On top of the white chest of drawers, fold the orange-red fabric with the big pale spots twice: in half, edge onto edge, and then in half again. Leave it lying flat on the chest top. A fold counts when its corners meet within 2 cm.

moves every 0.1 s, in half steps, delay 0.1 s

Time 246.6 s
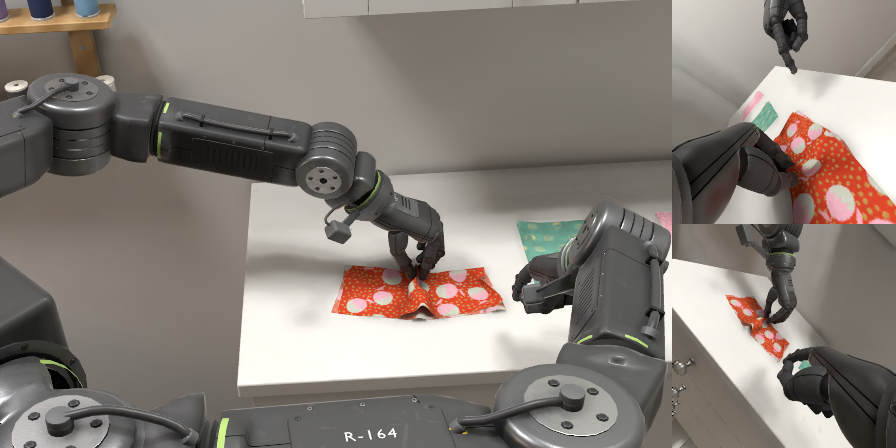C536 R550673435500600500479500598000t527566579i524593602m505534554r492532549l482532545e530619344 L519684474507599507400507501000t513469605i518457606m504457606r489457602l477456592e419625471

Lt500493499
Lt501491497
Lt501485495i499508497m500505497
Lt502480493i498510496m500506497
hold
L496496497t502481493m501506497
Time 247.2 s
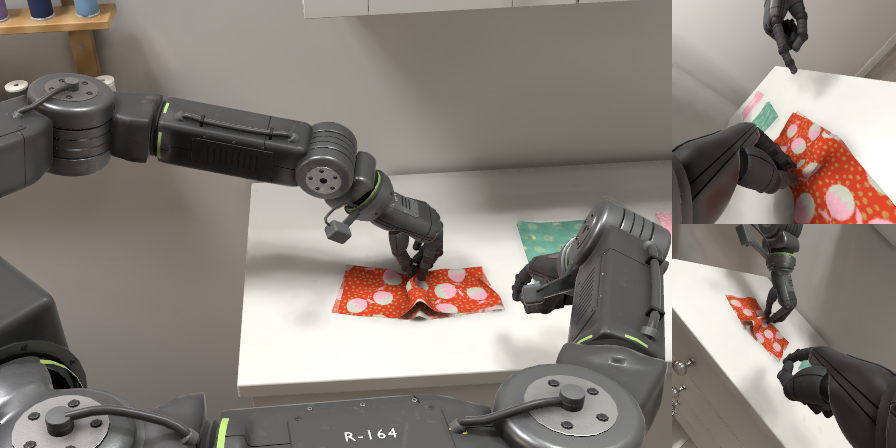C536 R550673435500600500479500598000t527566579i524593602m505534554r492532549l482532545e530619344 L519684474507599507400507501000t512468605i517457606m503459606r489462602l477460592e419625471

L496490497502500500500i500511496
L496478497506500499500t503481493
L498466498510500499500
L498454498516498498500t502480492m501508496
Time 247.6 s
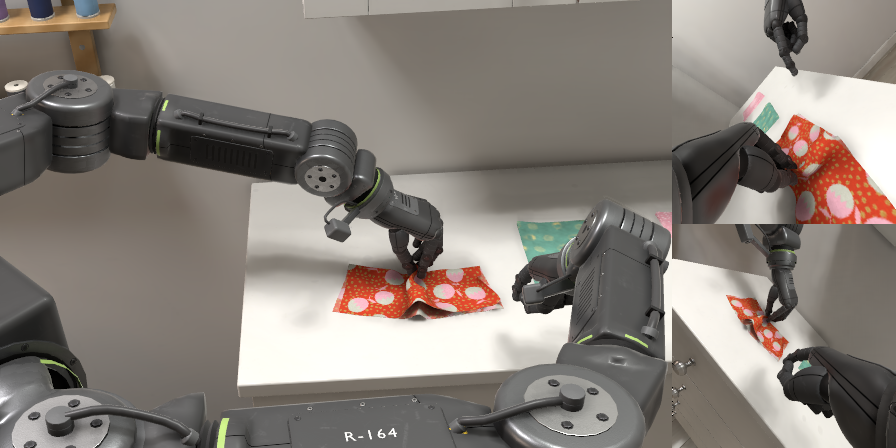C536 R550673435500600500479500598000t527566579i524593602m505534554r492532549l482532545e530619344 L519682473507599509400507501000t512468606i519458605m503459606r489462602l477460592e419624472

L499446496523498497500i497510496
L499438494531496497500
L503432490533496495500
L506428487535496493500e511454496
